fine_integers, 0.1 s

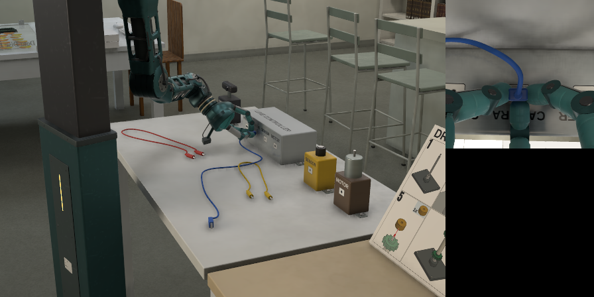R 487 35 909, 82 -25 -52, 49 76 41, 7, tips 0 -17 151, 12 7 150, -4 2 147. Base. Camera -766 -1449 1538, 57 75 -34, 79 -61 0
48662,3520,90936,8244,19512,1243,712,0,-1694,15072,1210,699,14975,-403,233,14653,0,0,0

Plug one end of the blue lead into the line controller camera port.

49188,3421,90837,8248,19492,1264,0,100,807,13481,-886,-1699,13027,-153,-367,14433,3,0,-3
